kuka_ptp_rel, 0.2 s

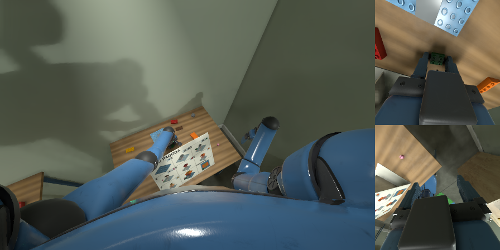R joints 40 5 106 0 -111 -25, 371 -461 984, 0 0 -100, -25 -97 0, 94. L joints -20 28 32 0 -61 57, 514 57 774, -1 0 -100, 61 -80 -1, 44. Torso joints 823. Base. Camera 98 -10 1734, 52 -7 -85, -14 -99 0

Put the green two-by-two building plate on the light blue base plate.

L: PTP_REL {A1 -0.03, A2 -0.25, A3 0.40, A4 0.00, A5 -0.14, A6 0.02}
L: GRIP(18.3)
